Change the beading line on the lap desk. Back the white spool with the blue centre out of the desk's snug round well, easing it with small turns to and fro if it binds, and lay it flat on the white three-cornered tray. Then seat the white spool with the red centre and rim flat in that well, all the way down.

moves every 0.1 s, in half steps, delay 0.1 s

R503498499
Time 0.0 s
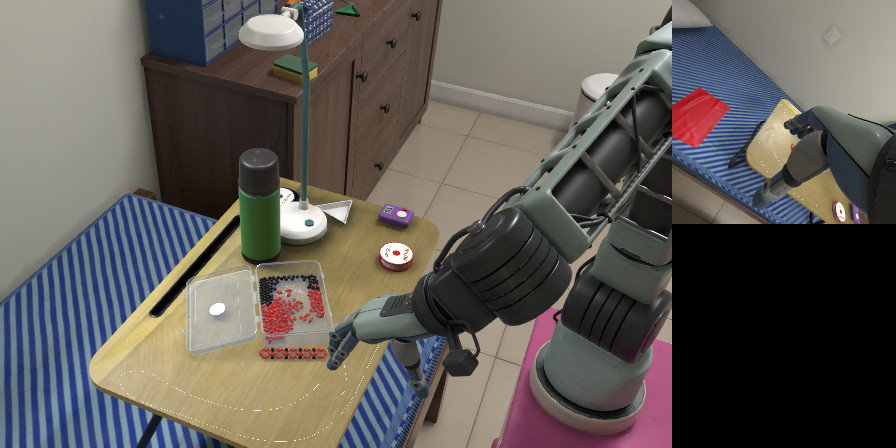C539 R522656372500600500408500539081t513490603i518589604m503590605r489590602l476588586e617586438

hold
Ri501500500r500491501l500498501
Rm501500500r500464495l502480506
Ri502500500m502500500r502446473l505455497
Rr502456456l506448473
Rl504466460
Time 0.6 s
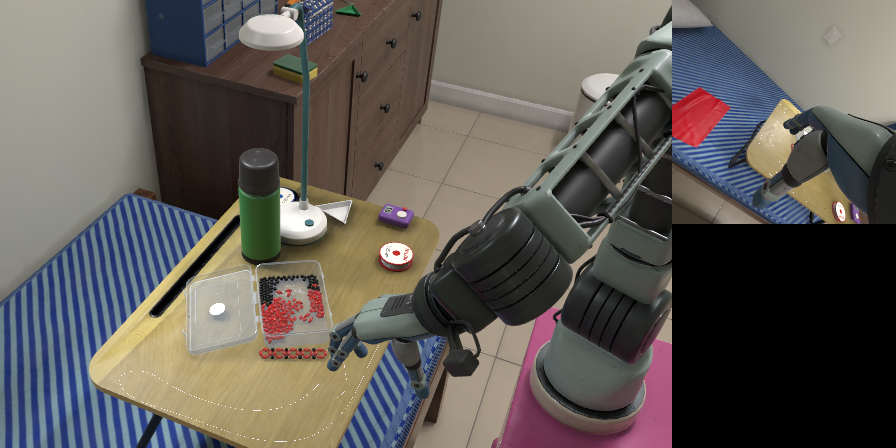C539 R522656372500600500408500539081t513490603i519589604m505590605r490543588l479555589e617586438

hold
Rl500500488
Rr500500498l501500498
R503500507r500500498l501500498
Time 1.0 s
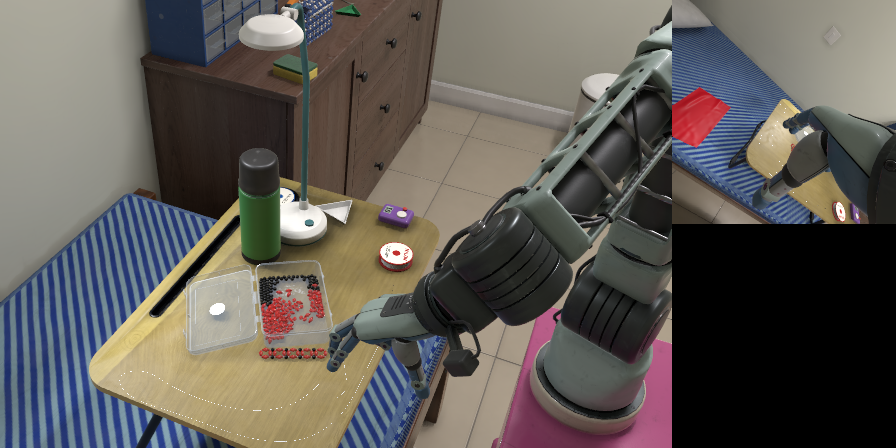C539 R522656372500600500408500539081t513489603i520589604m505590605r491533559l482532553e617586438

R506500519
R511500537r500500498
R518498556500498500500l500500499
R523500576500496500500
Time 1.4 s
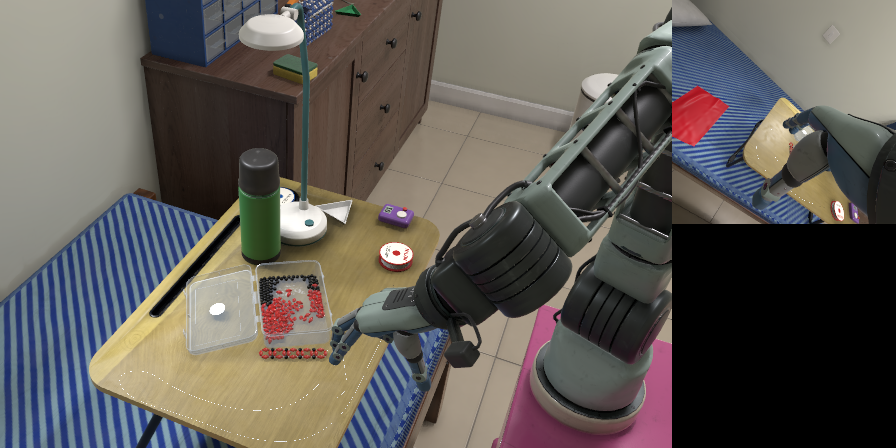C539 R524657378500600500408500539081t513489603i520589604m505590605r491533557l483532551e622586443

R527502591r500501499
R530504598500496500500
R530502598
R527502599500496500500e560510561
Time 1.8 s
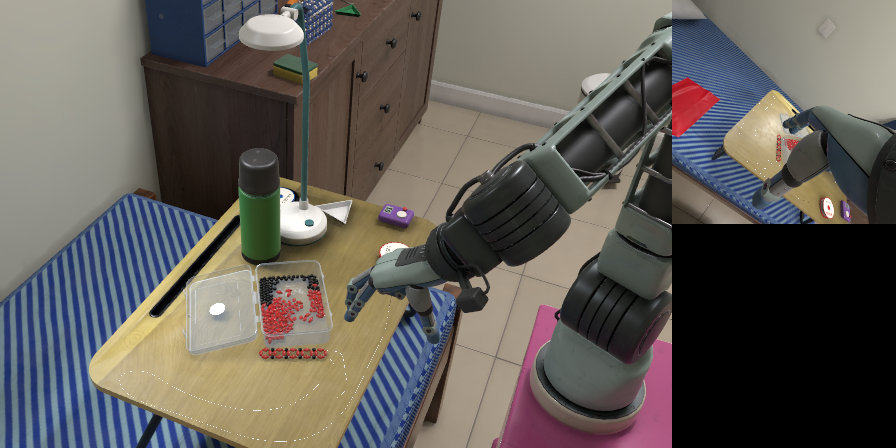C539 R529658398500600500407500536081t513489603i520589604m505590605r492534556l482532550e635587456

R527504599500496500500e560514561
R527504599502496501500e558518557
R526504600502496501500
R525506597501494498500
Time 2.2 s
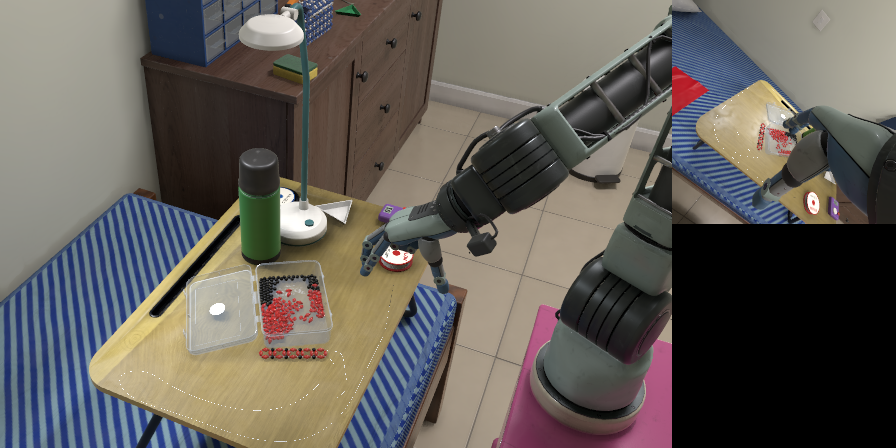C539 R534659420500600500406500534081t513489603i520589604m505590605r492534556l482532550e648590469

R523508598501494498500
R520510598500496500500e549526548
R517512599500496500500e544526549
R515514602502494501500e542528545
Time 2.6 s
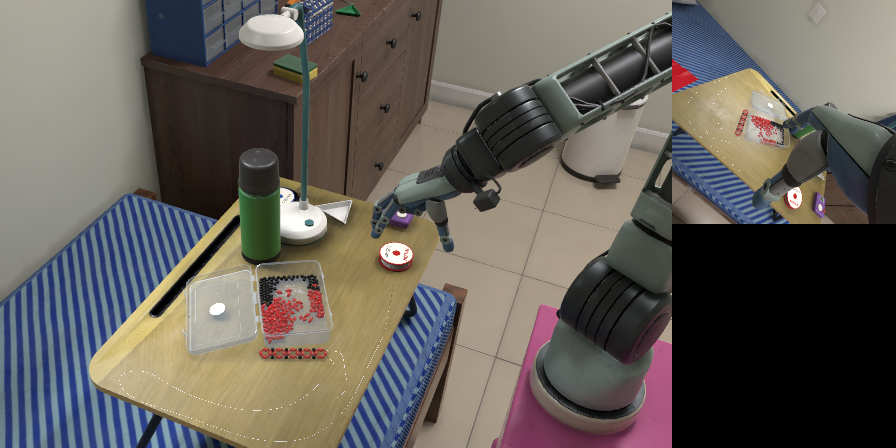C539 R538661441500600499405500530081t513489603i520589604m505590605r492534556l482532550e659596480

R511514600502494501500e539526539
R511514600500494500500e533526540
R509512601500494500500e531528540
R509514601502494501500e525528541
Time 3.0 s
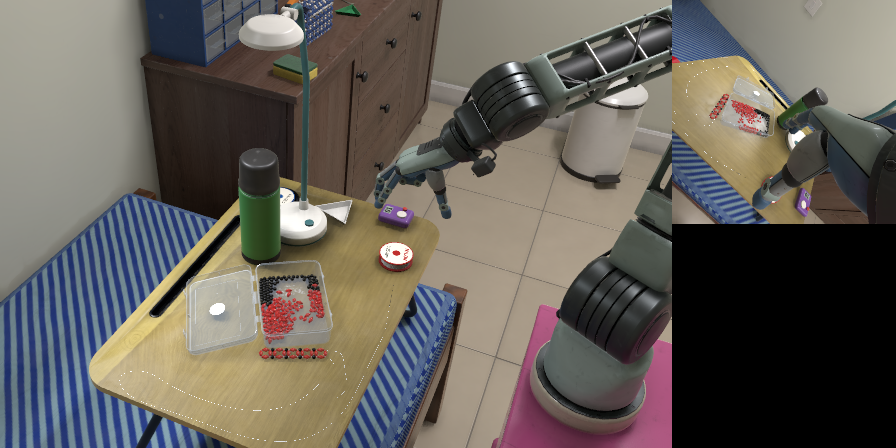C539 R541664464500600499403500525081t513489603i520589604m505590605r492534556l482532550e667602489

R505518598502492501500e519528542
R503520599500492500500e513528545
R500520599501494498500e507528546
R499518601502492501500e505532552
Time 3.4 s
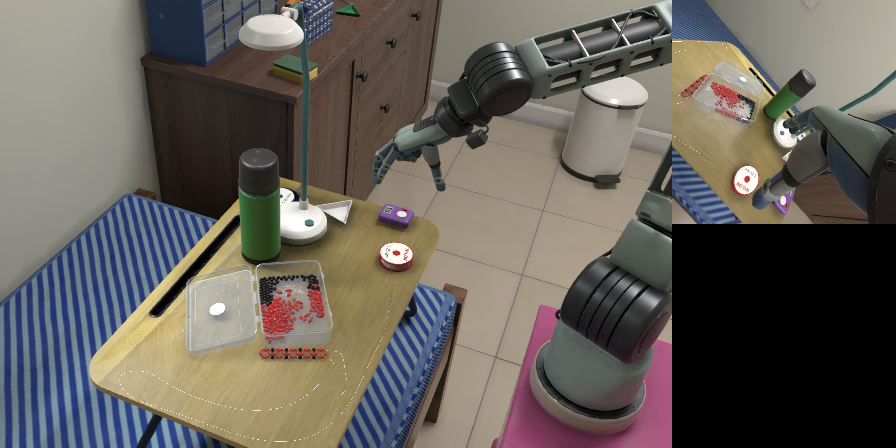C539 R541669486500600499402500520081t513489603i520589604m505590605r492534556l482532550e670608499

R501518598502492501500e506536555
R502516593500492500500e504538554
R499518587501492498500e502538554
R498516577502494501500
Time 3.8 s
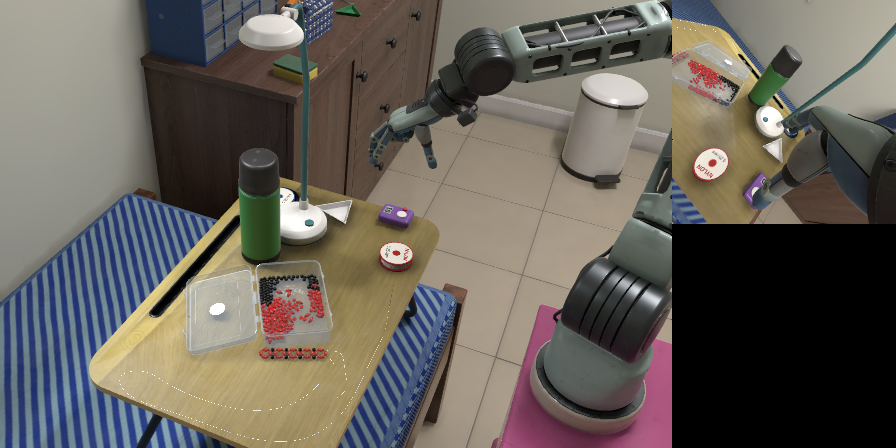C539 R541673507500600499401500513081t513489603i520589604m505590605r492534556l482532550e671617512

R499512565502494501500
R500508546
R501504530500498500500
R501502513
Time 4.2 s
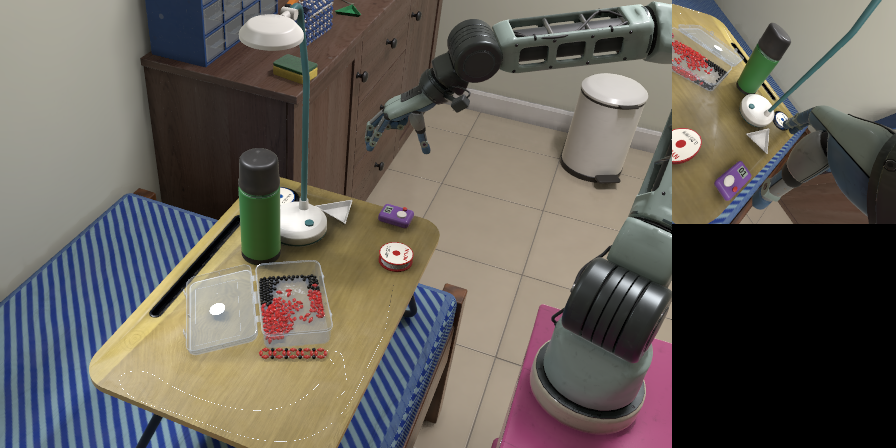C539 R540676520500600500400500510081t513489603i520589604m505590605r492534556l482532550e671622518

R501498503
hold
R501498498
hold
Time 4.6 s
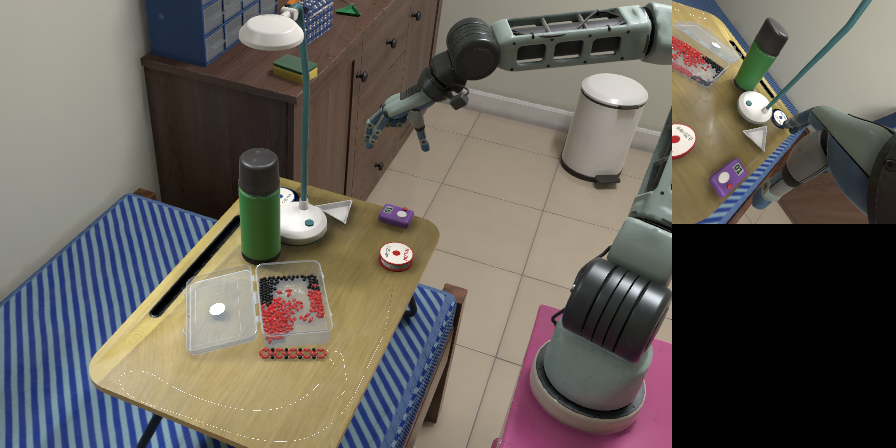C539 R540676522500600499400500509081t513489603i520589604m505590605r492534556l482532550e671622518

hold
R501496496
R502494494
hold
hold
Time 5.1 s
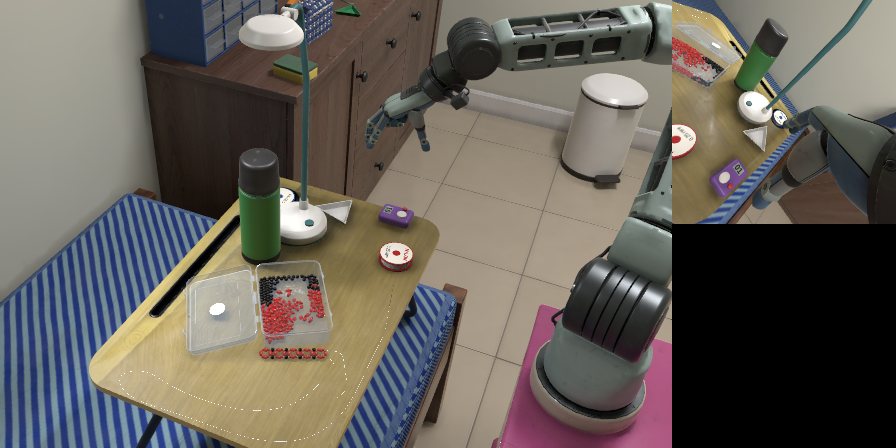C539 R540676521500600499400500510081t513489603i520589604m505590605r492534556l482532550e671622518

R498498499t500501500i500499500m500499500
R495500504501496498500t500505501i500495501m500495500
R488504511501494498500
R479510524500492500500t500506501m500499500e480522537
R469514535502490501500t500501500m500498500e471532550
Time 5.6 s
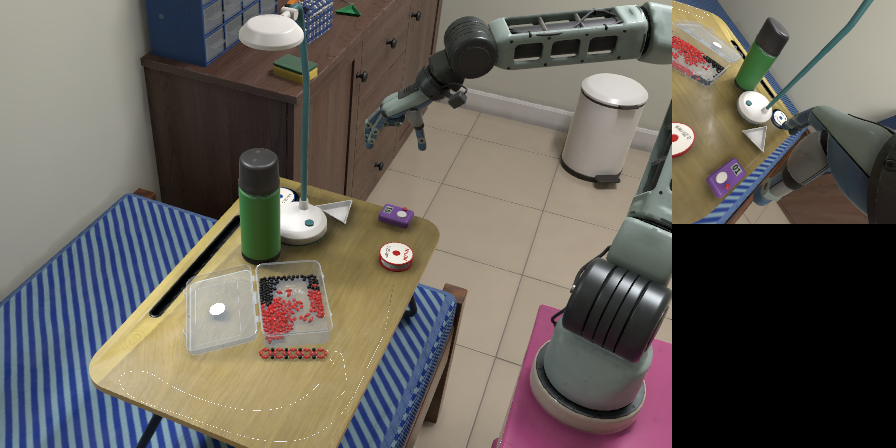C539 R538677523501600500400501506078t513494604i520584605m505585605r492534556l482532550e668625523

R459518545502486501500e460538558
R453522550500482500500t500499500
R451524551500482500500
R447524549500482500500
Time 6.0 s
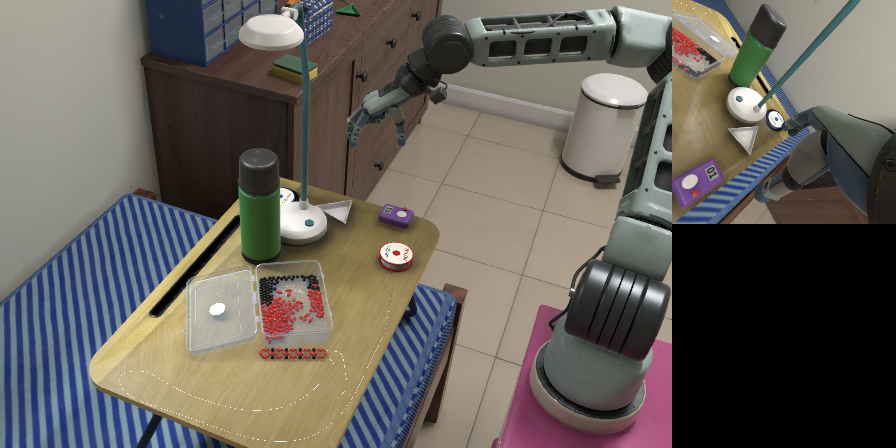C539 R529682534500600500400500495077t513495604i520584605m505584605r492534556l482532550e658634536

R444524539502480501500
R445526530502480501500e441556554
R445528520500480500500e440554549
R443530512500478500500
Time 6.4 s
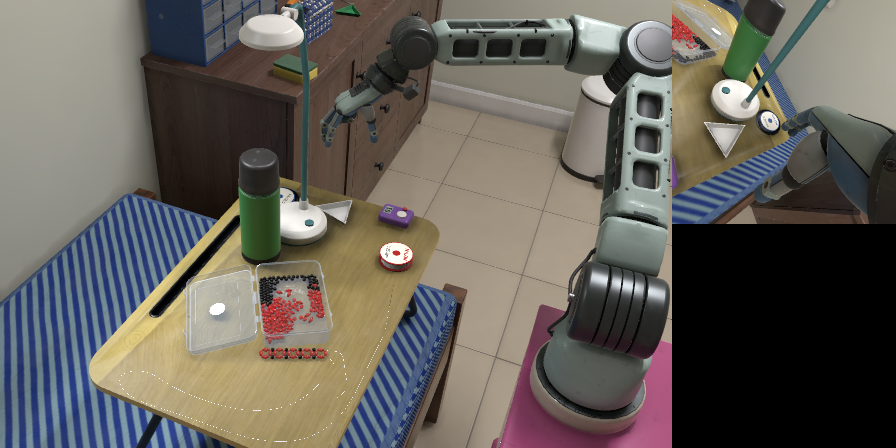C539 R517688542500600500402500480077t513495604i520584605m505584605r492534556l482532550e644646547

R441528501502478501500
R441528494502478501500
R439530487500478500500
R439534483500478500500
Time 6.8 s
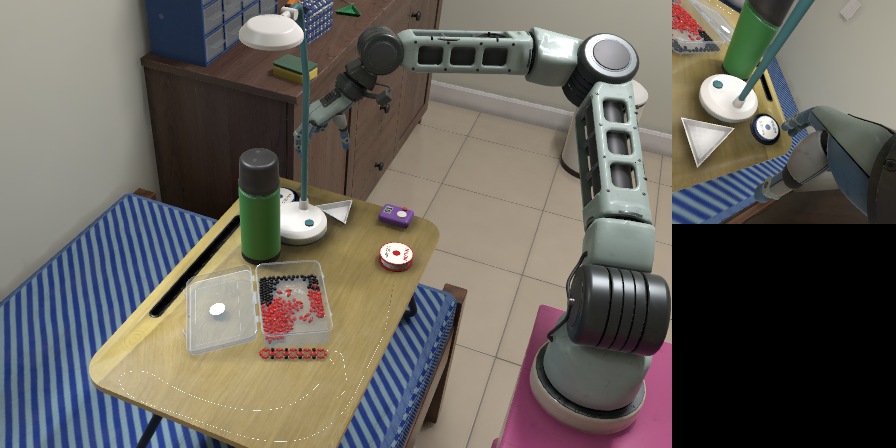C539 R504695542500600500407500464077t513495604i520584605m505584605r492534556l482532550e629654553

R441534476500478500500
R445532474500480500500
R455524477502484501500
R465518481502486501500e457514502
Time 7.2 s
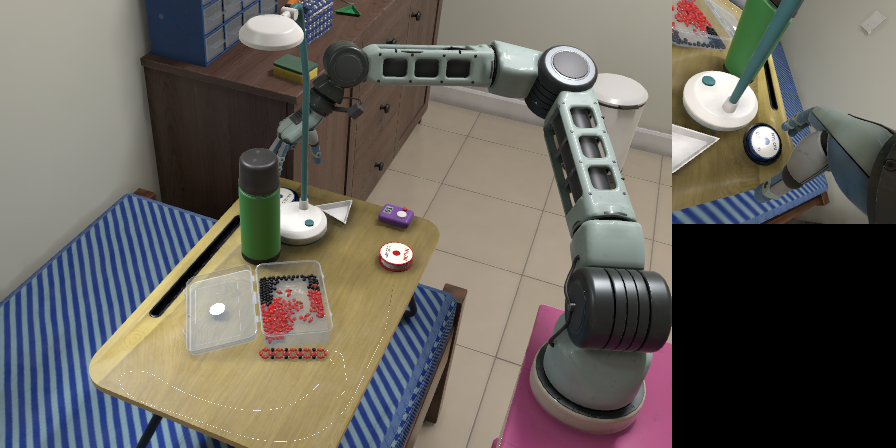C539 R491702538501600500413500450077t513495604i520584605m505584605r492534556l482532550e615662556

R473512486500490500500e470500498
R482508490500494500500e482492495
R493502495e492494497
Re498498499
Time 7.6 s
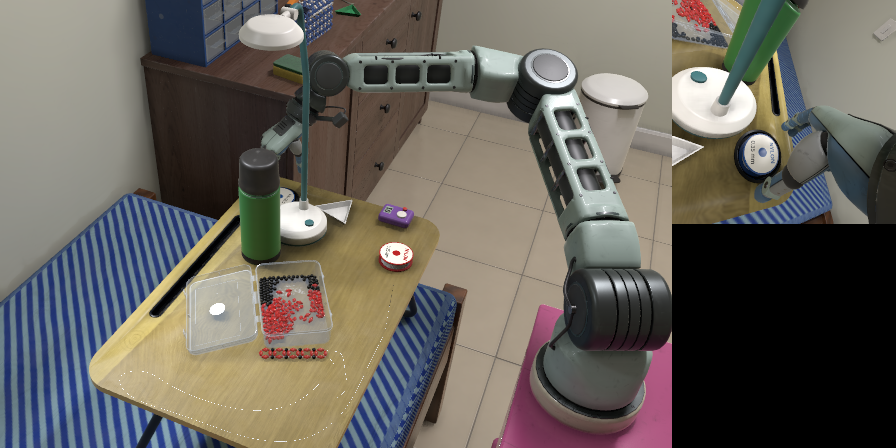C539 R486705535500600500417500444077t513495604i520584605m505584605r492534556l482532550e610661555

hold
hold
R501500496t500504501i500498500m500498500
R500504493t500511502i500494501m500495500r500500498l500501499
R498508492t500504501i500498501m500498500r500500499l500501500
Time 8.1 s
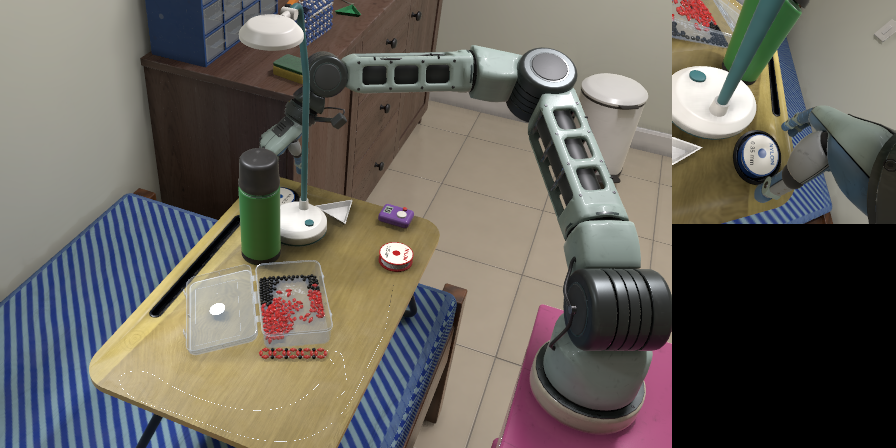C539 R486706535500600500417500444074t513496605i520583605m505583605r492534556l482532550e610661555

R497510491t500511501i500495501m500494500r500500498l500501498
R497516491t500497499i500500499m500499500r500500501l500500501
R497518491t500505500i500496500m500495500r500500499l500500499
R498520492t500493498i500503499m500503500r500500501l500500501
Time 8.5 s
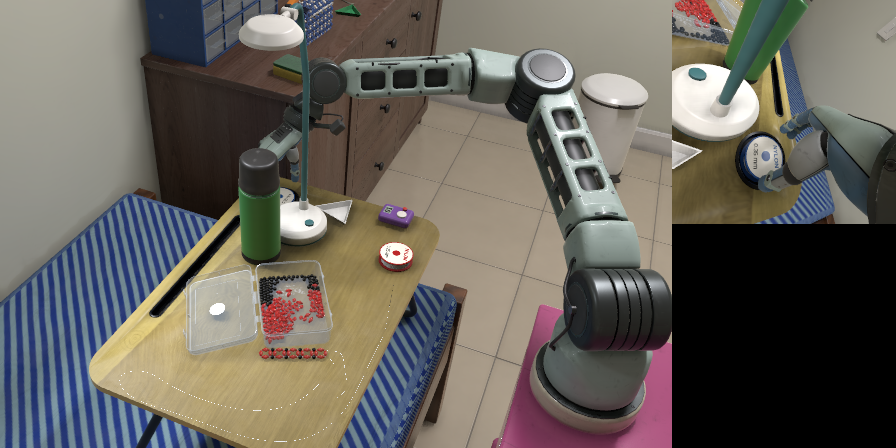C539 R485709534500600500417500444062t513503606i520578606m505578605r492534555l482533549e609662555

R499522494
R499518497t500494499
R499512497
R501508498
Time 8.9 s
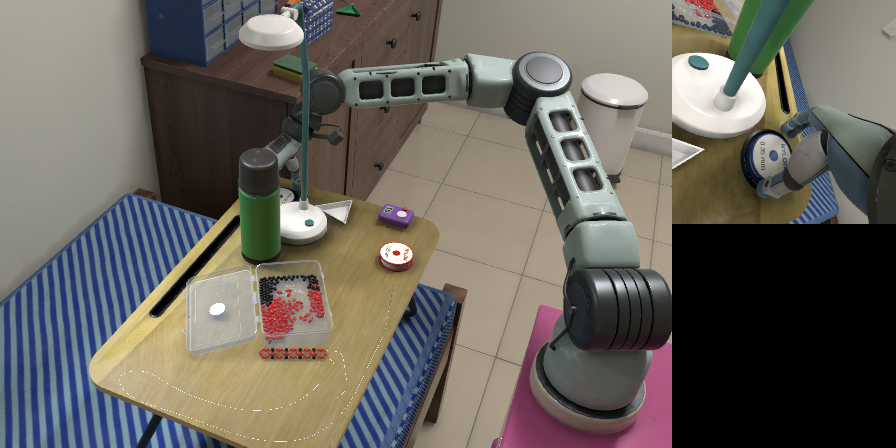C539 R485714533500600500417500444070t513498604i520581605m505581605r492534555l482533550e609664556

R501504498
R501500498
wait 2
R501502498
hold
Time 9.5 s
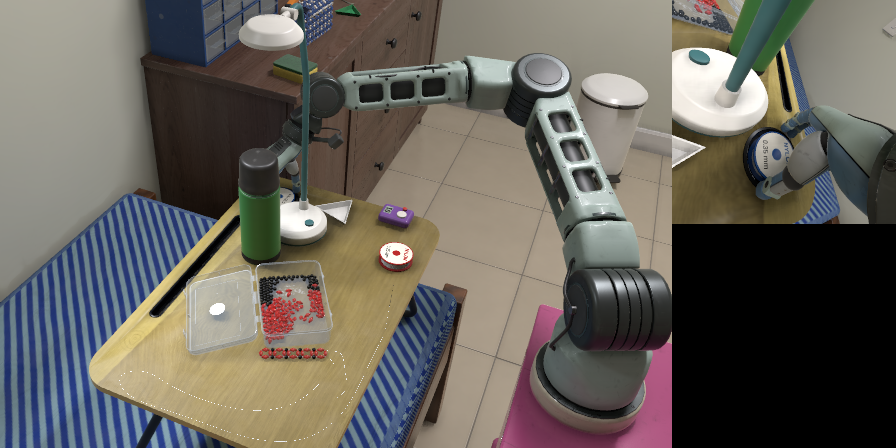C539 R485715533500600500417500444071t513498605i520581605m505581605r492534555l482533550e609665556

R501502498
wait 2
Rt500505500i500495500m500494501
hold
Rt500505500i500495500
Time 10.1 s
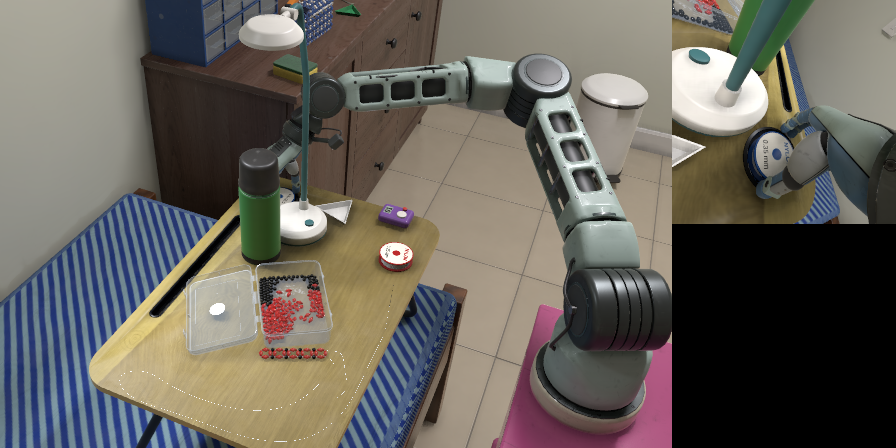C539 R485715533500600500417499444065t513501605i520577605m505581605r492534555l482533550e609665556

Rt500505500i500495500
Rt500505500i500495500
Rt500505500i500495500m500499500
Rt500507500i500497500m500496500
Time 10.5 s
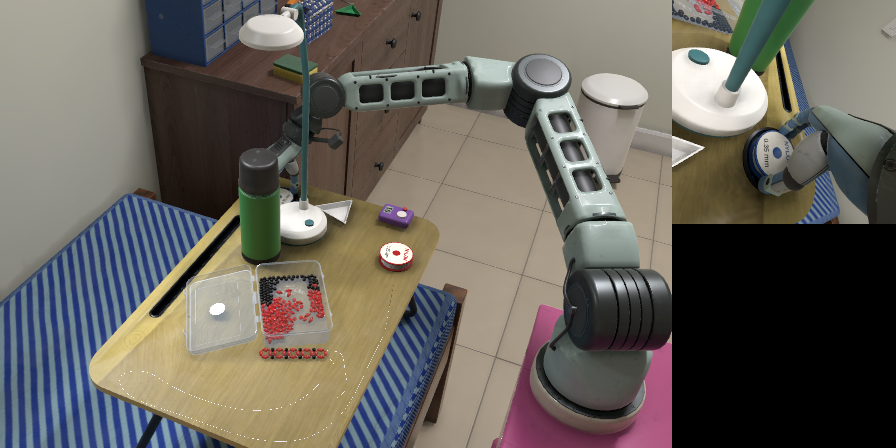C539 R485715533500600500417500444061t513504604i520574605m505580605r492534555l482533550e609665556

Rt501520499i499491500m500489500r500500498l501500498
Rt502532495i499484499m500483498
Rt502534494i499482499m500484499r500500497
Rt503533492i498477497m500485498l500500498
Rt503533492i498476497r500500498
Rr500500498l500500498
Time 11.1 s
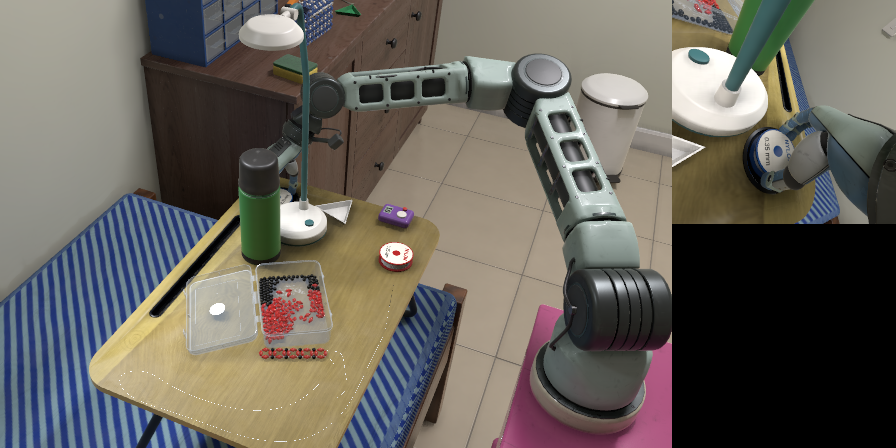C539 R485715533500600500417500444054t512508605i520575605m505575605r492534552l482533547e609665556

Rr500500498l500500498
hold
Rr500500498l500501498
R504502498
R504500498
R504498498t504533492r500501498l500501499
R503496499
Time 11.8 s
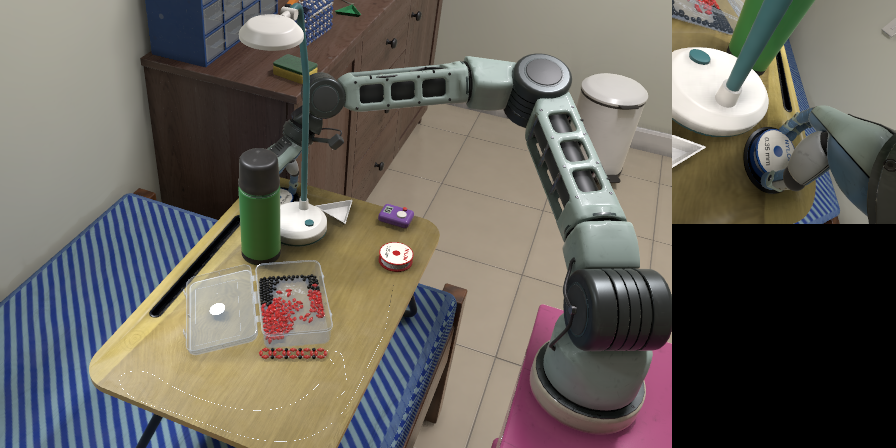C539 R485715533500600500417500444054t512508604i520575605m505574605r492534549l482535544e609665556

R503494499
R504492498
R504492498
Rr500501499l500500499
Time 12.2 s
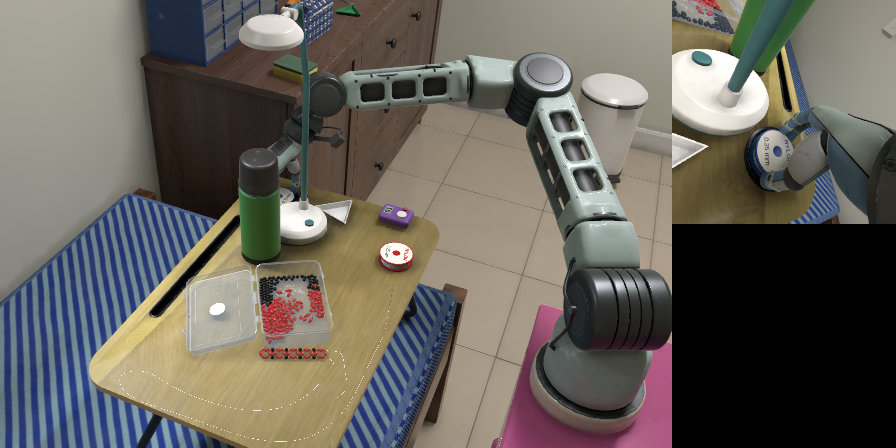C539 R486714533500600500417500444054t513507604i520574605m505574605r492535548l482535543e610664556

R501494498
hold
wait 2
R501496498
R499492497
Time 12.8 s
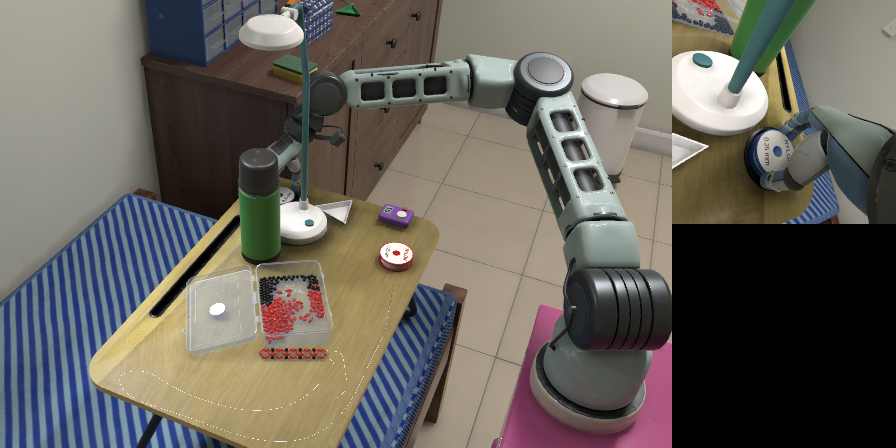C539 R486714533500600500417500444054t513507604i520574605m505574605r492535547l481535542e610664556

R499488497
R500486500
R500486500
R498488499
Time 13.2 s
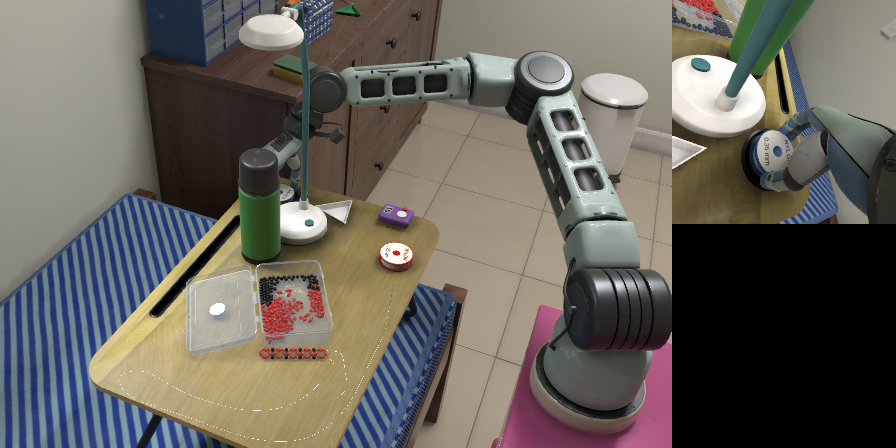C539 R486712533500600500417500444054t513507604i520574605m505574605r492535547l481535542e610663555

R499490497
hold
R501496498
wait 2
R504492501500502500500
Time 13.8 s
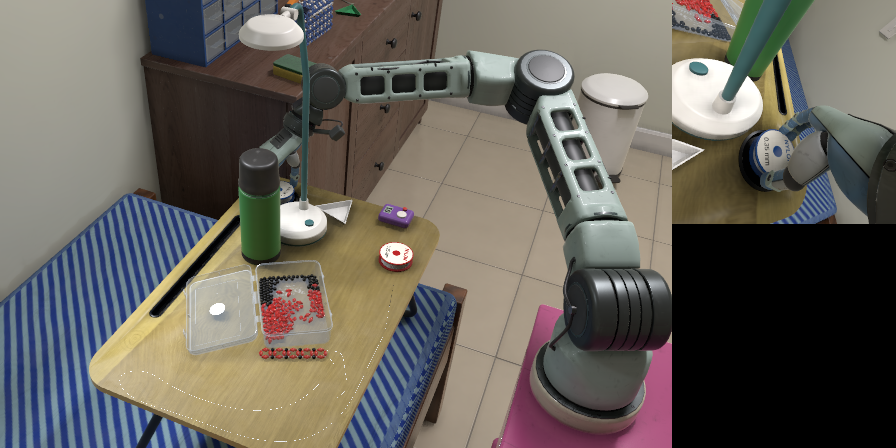C539 R485711533500600500417500444054t513507604i520574605m505574605r492535547l481535542e610662555

R507486505500504500500
R510478507500508500500
R514474507500512500500
R523472509500520500500
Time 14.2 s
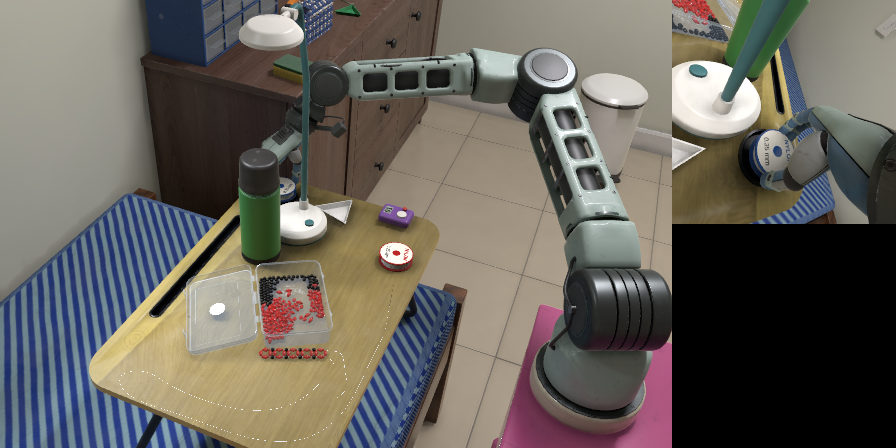C539 R487708535500600500414500448054t513507604i520574605m505574605r492535547l481535542e613659554

R530474509500526500500
R537480506502530501500
R543490505502532501500
R544496499500534500500
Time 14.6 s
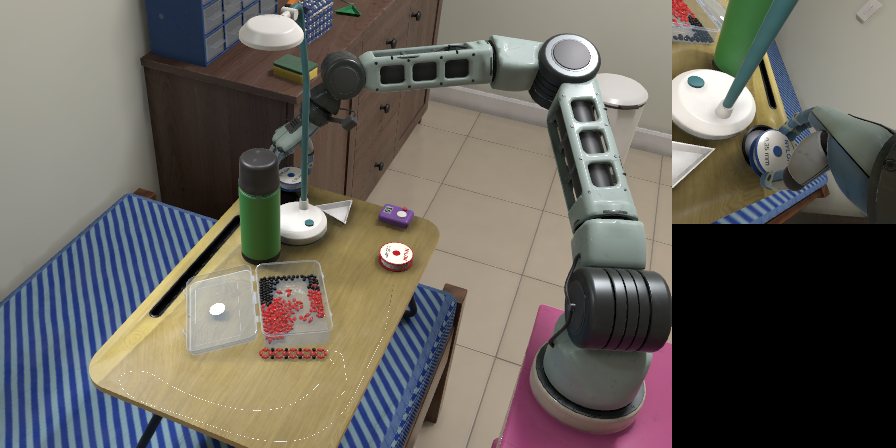C539 R494704537500600500406500466054t513507604i520574605m505574605r492535547l481535542e623647550

R544502496500536500500
R541504489500534500500e535434456
R539504483500532500500e528428449
R534504479500532500500
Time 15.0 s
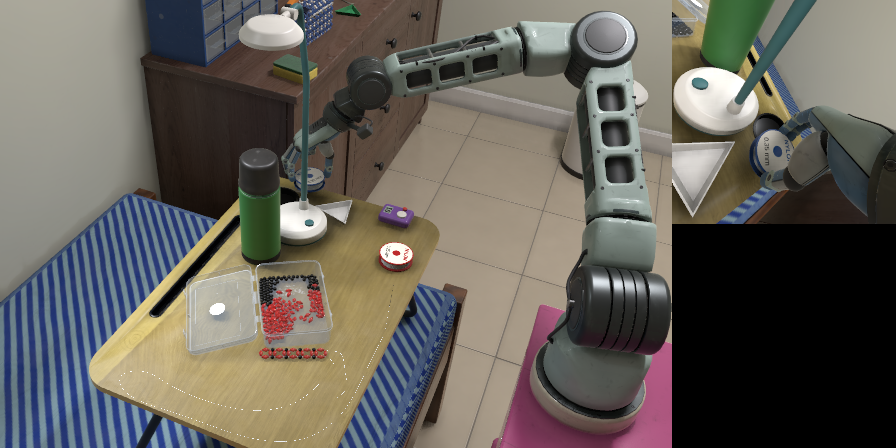C539 R503705536500600500400500492054t513507604i520574605m505574605r492535547l481535542e631632540

R533502474500532500500
R529502469500532500500
R527502465500532500500
R525502464501530498500
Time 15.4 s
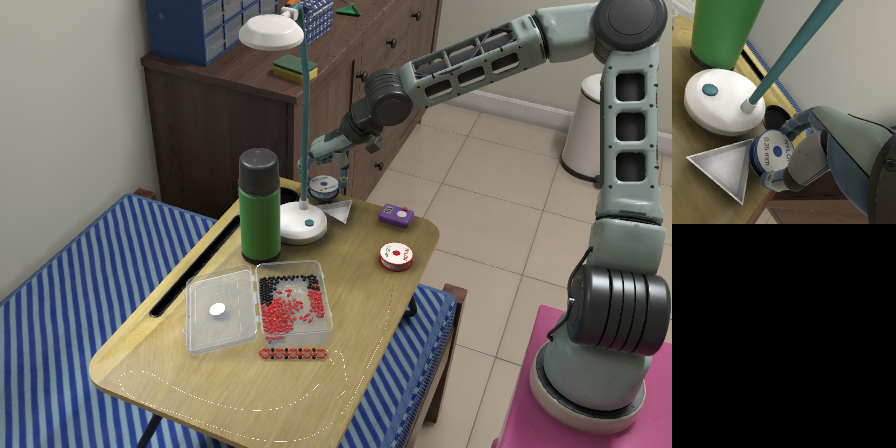C539 R509706531500600500401500516054t513507604i520574605m505574605r492535547l481535542e630612520

R523502467501526498500
R518502471500524500500
R514500476502518501500
R508498481502512501500
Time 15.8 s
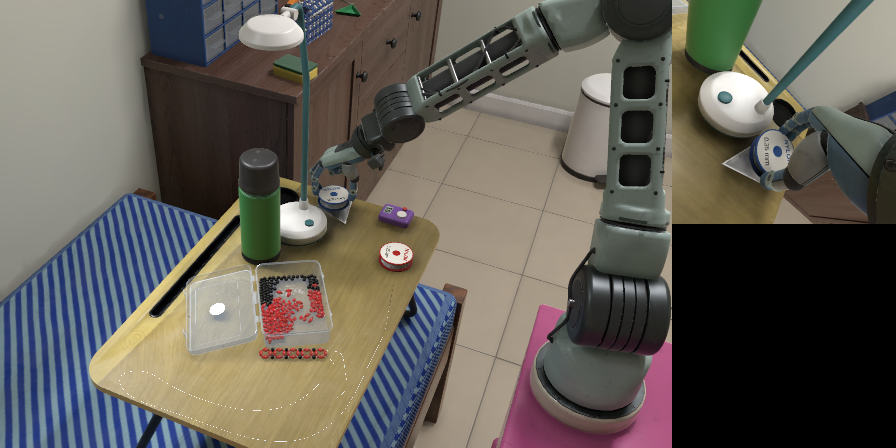C539 R514707524500600500406500535054t513507604i520574605m505574605r492535547l481535542e622599500

R506498487500508500500
hold
hold
hold
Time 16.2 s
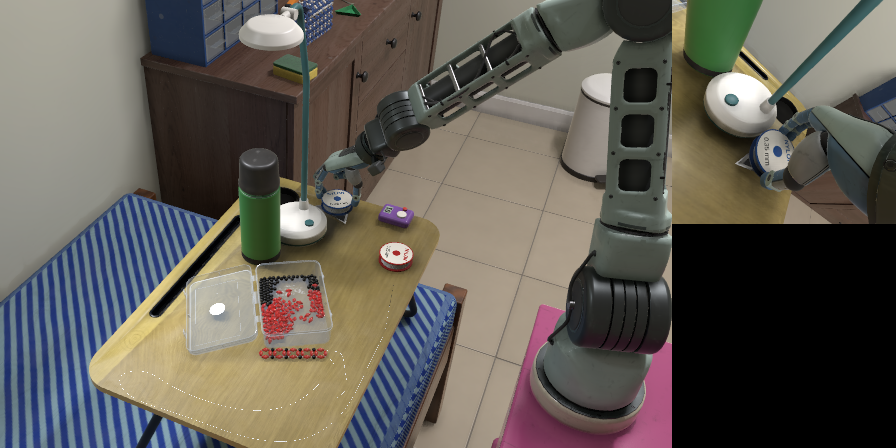C539 R515707522500600500408500539054t513507604i520574605m505574605r492535547l481535542e621596495

R501498498
R502500501
R502502501
R502502501
R502504501
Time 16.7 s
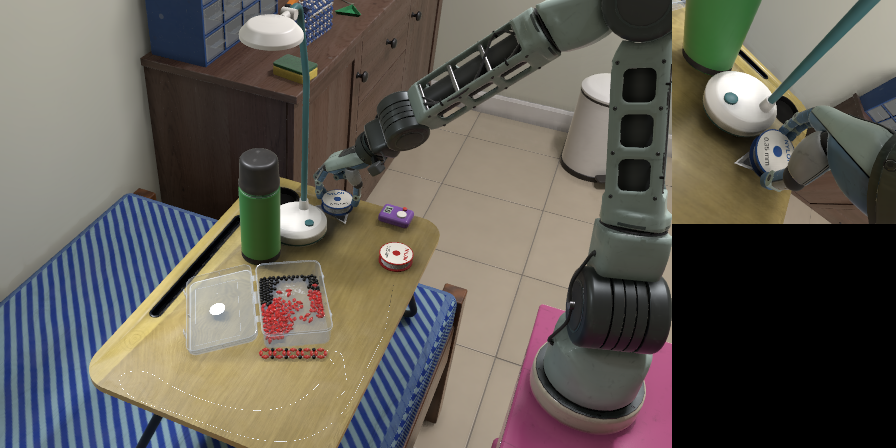C539 R515708523500600500408500539054t513507604i520574605m505574605r492535547l481535542e620597496

R503506499
R501506498
hold
R501502498
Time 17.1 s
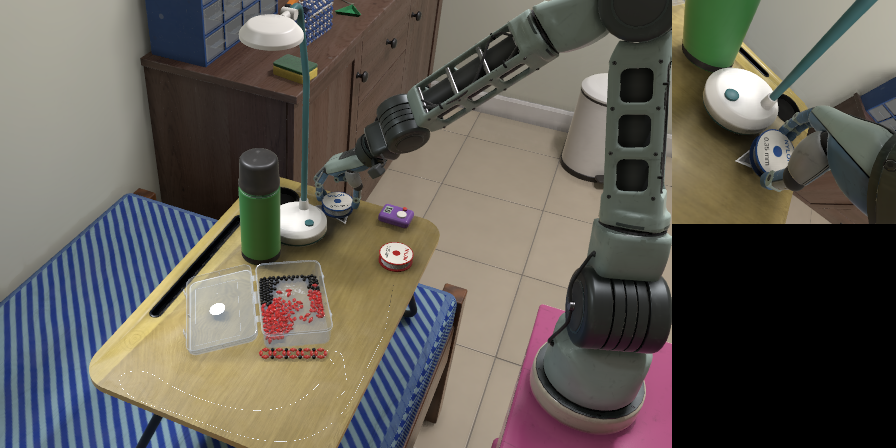C539 R515709523500600500408500539054t513507604i520574605m505574605r492535547l481535542e619597495

hold
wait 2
Rt502518498i499488500m500493500
Rt500499500i500499500m500499500
Rt500499500i500502500m500501500
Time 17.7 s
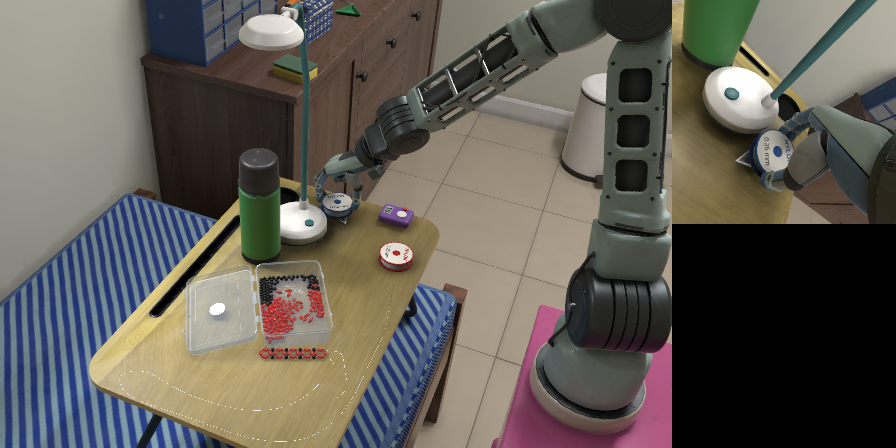C539 R515710523500600500408500539055t513507604i520575605m505574605r492535547l481535542e619596495

Rt500498500i500503500m500503500
Rt500498500i500504500m500504500
Rt500491499i500507500m500508500r500500501l500500501
Rt500487499i500512499m500513500r500499505l501498504
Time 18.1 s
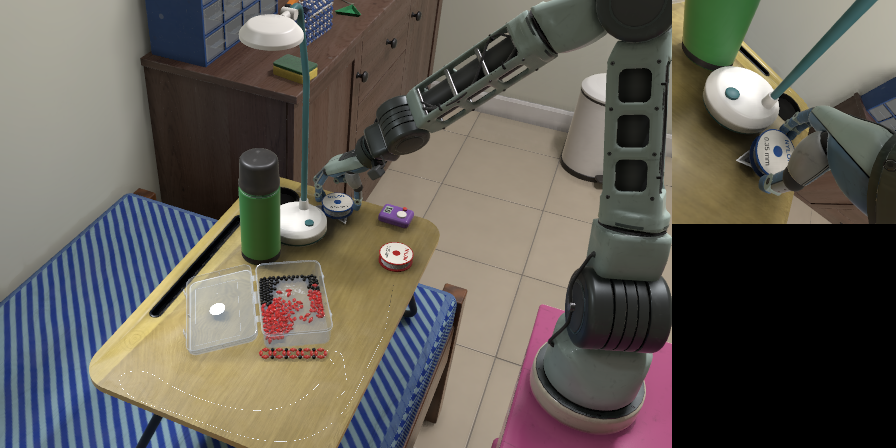C539 R515710523500600500408500539062t513503604i520578605m505577605r492535547l481535542e619597495

Rt500490500i500508500m500509501r500499504l500499503
Ri500502500m500503500l501498505
Rr500498503
Rl501499503
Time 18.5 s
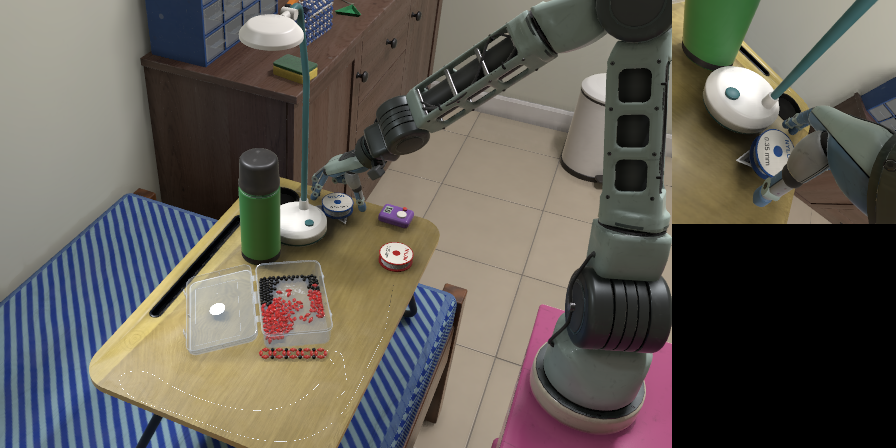C539 R515710523500600500408500539081t513491604i520587605m505587605r492534551l482533547e619597495

Rr500499503
Rl500500501
Rl500500501
Rr500501501
R501492498t500505501i500498500m500498500
R501484498t500509502i499496501m500496500r500501500l500501499
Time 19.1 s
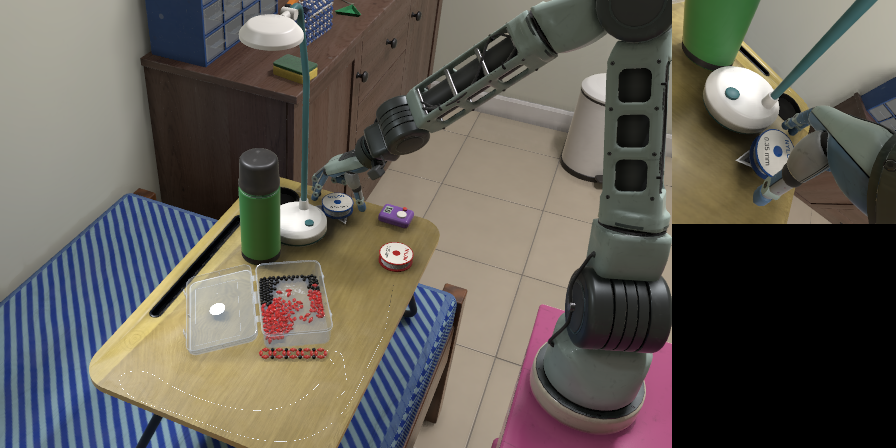C539 R515710523500600500408500539081t513492604i520586605m505586605r492533555l482533550e619597495

R502474497t500504501i500498500m500498500r500500501l500501500
R506464495t500499500l500500501
R520462485500492500500m500501500
R539466468500480500500i500501500
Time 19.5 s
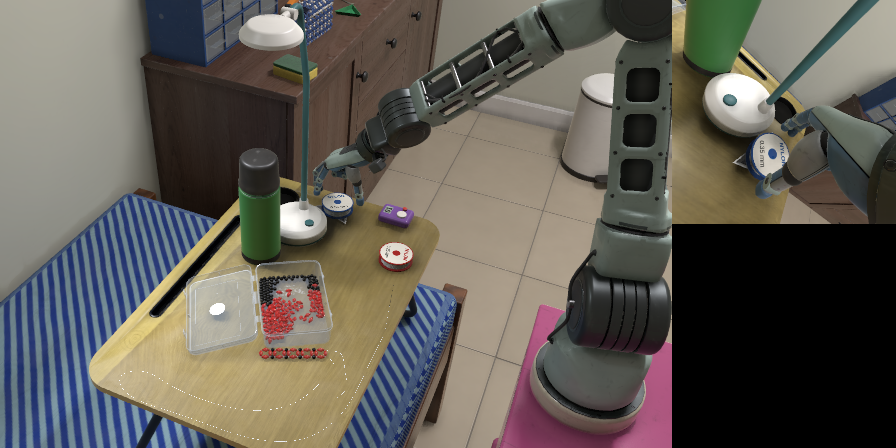C539 R516704522500600500408500538075t513496605i520583605m505583605r492533556l482533550e627597497

R554474457500474500500
R561482450500472500500e605538545
R558490450500470500500e600548552
R553494454500470500500
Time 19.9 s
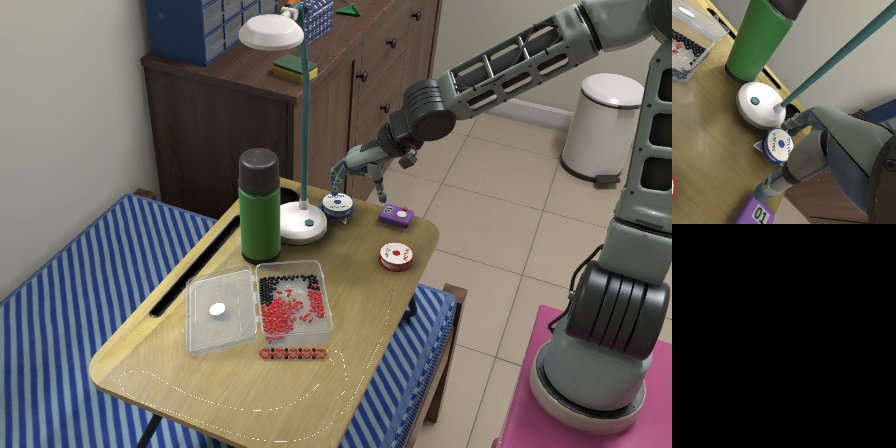C539 R527699513500600500402500520077t513495605i520584605m505584605r492533556l482533550e648604505

R545498456500470500500
R537500460500470500500
R530502463498470499500
R525502466498470499500
